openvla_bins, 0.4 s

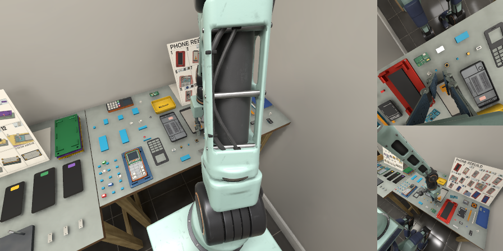R 59 21 757, 0 62 78, -98 16 -12, 20. Base. Camera 660, 0 -62 -78

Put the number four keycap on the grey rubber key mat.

134 129 131 128 148 153 36 128 128 128
